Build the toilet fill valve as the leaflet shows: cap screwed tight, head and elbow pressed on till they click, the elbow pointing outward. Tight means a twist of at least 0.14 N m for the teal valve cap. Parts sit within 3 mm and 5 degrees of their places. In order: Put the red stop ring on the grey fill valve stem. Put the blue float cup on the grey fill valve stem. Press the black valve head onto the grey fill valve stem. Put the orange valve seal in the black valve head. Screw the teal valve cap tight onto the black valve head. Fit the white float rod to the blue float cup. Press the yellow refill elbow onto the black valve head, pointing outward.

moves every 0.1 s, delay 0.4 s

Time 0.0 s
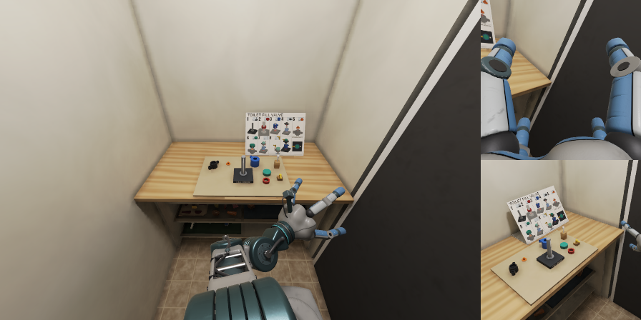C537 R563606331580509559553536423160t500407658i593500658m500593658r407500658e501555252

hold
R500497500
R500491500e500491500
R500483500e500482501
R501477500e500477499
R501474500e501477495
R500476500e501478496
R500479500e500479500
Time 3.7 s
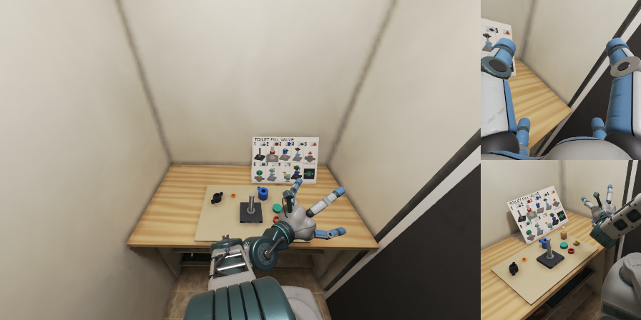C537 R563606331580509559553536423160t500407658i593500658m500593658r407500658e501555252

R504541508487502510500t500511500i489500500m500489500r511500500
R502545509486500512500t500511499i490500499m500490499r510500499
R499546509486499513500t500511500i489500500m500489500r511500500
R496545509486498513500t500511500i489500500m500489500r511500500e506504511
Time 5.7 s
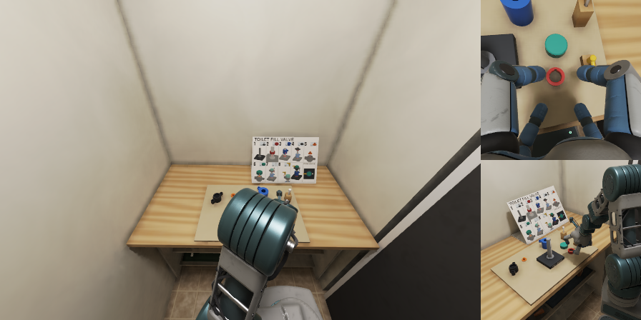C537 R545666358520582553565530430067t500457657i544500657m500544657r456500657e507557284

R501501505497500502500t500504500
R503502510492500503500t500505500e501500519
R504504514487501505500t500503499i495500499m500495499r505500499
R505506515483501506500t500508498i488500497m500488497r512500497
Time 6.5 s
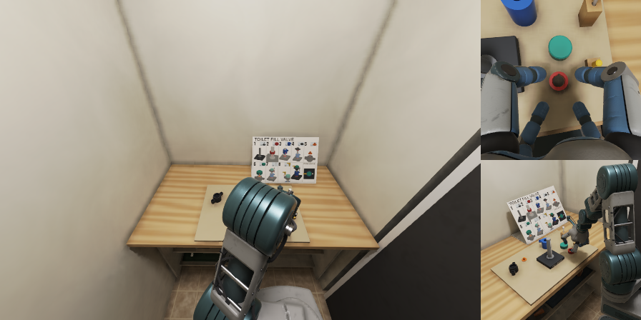C537 R546667362515588544563526427063t500458657i541500658m500541658r459500658e509558291

R501516504485501505500i501500500m500501500r499500500
R501517503490500504500
R500516500495500502500
R500512500
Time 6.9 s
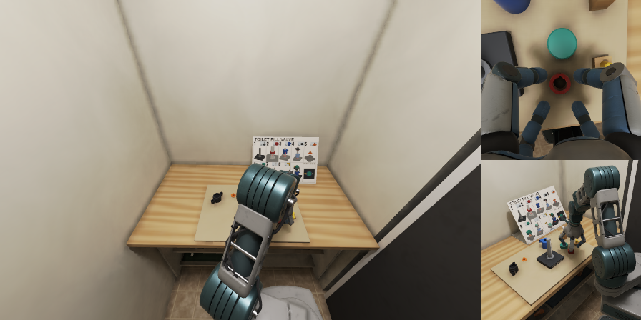C537 R547672367505598518560511421060t500460657i539500657m500539657r461500657e514562307

R500506500
R500502500500500500500
hold
hold
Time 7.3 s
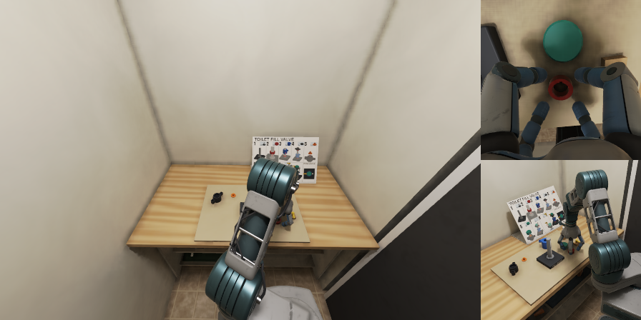C537 R547679367499600501559501419061t500460657i540500658m500540658r460500658e519568319

Rt500504500i495500500m500495500r505500500
hold
Rt500504500i495500500m500495500r505500500
Rt500504500i495500500m500495500r505500500
Rt500504500i495500500m500495500r505500500
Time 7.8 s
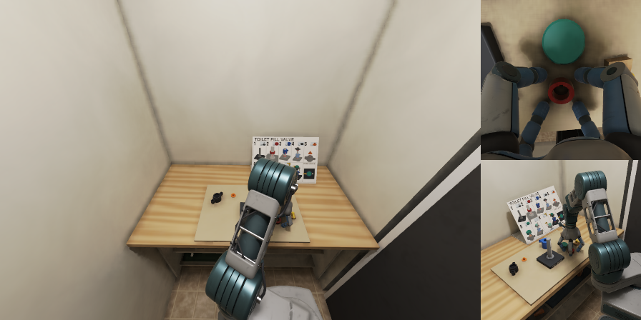C537 R547681367499600500559501419061t500460657i540500658m500540658r460500658e520568320

Rt500504500i495500500m500495500r505500500
Rt500504500i495500500m500495500r505500500
Rt500504500i495500500m500495500r505500500
Rt500504500i495500500m500495500r505500500
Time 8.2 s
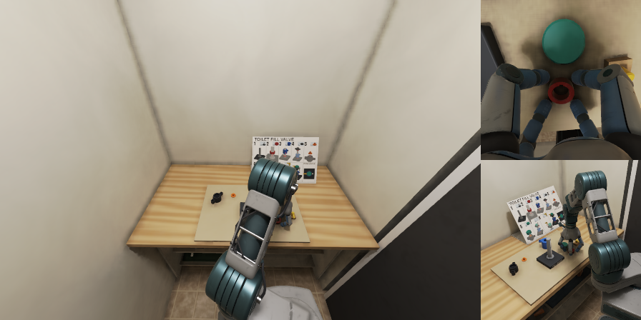C537 R547681367499600501559501419050t500465657i534500658m500534658r466500658e520568320

Rt500504500i495500500m500495500r505500500
Rt500504500i499500500m500500499r501500500
Rt500501500i497500499m500497499r503500499
R500500500t500509496i484500493m500484493r516500493
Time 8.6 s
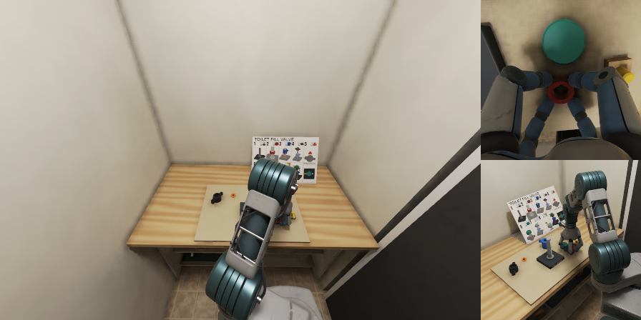C537 R547681367499600501559501419039t500470657i528500658m500529658r471500658e520568320

Rt500517491i470500484m500470485r530500484
R500499500t500523487i463500477m500463477r538500477
R500492500m500464478
R500483500500498500500t500521489m500464478r536500478
R498473500500491500500
R495466502500482500500
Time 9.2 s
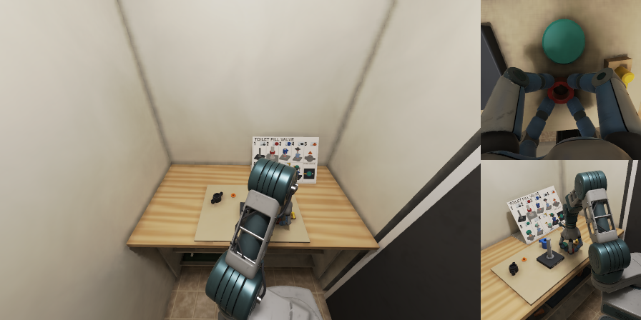C537 R547681367499600501559501419033t500474657i526500657m500526657r474500657e520568320

R492467503500468500500
R490473503500455500500
R490478504500449500500e492498491
R489479504500448500500
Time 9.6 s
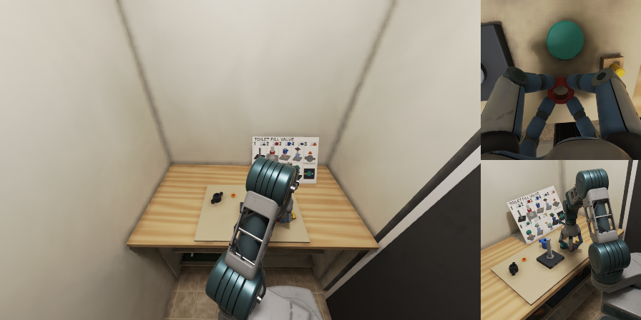C537 R547674367499600501564501423032t500474656i526500657m500526657r474500657e518566317

R489480503500448499500
R489480504500448499500
R489481504500448500500
R490480504500448500500
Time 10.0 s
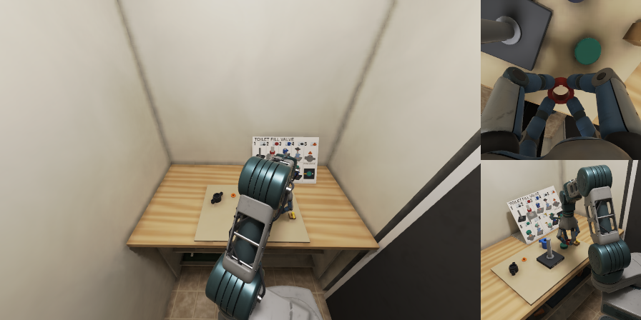C537 R543661369499600501596501473032t500474656i526500657m500526657r474500657e513562312

R489481505500448499500
R487482505500449499500
R485484505500449500500
R484486506500448500500
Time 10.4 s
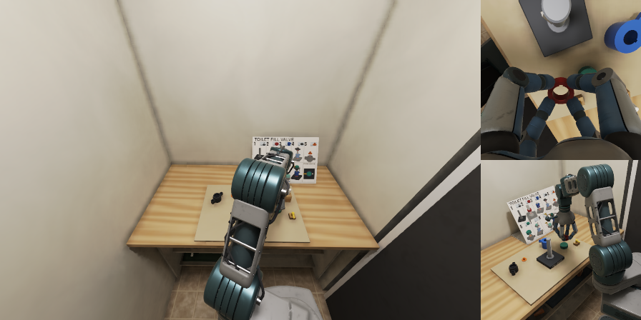C537 R539654370500600501592500539032t500474656i526500657m500526657r474500657e510560309

R482489507500448499500
R479491507500448499500e492503499
R476494508500450500500
R474497509500454500500
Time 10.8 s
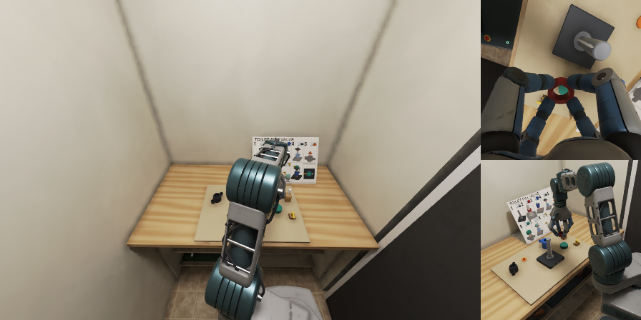C537 R532645373500600502529499596032t500474656i526500657m500526657r474500657e507559307

R474500510501467499500
R476501508501482500500t500520490i464501478r536501477
R484501505500493500500
hold
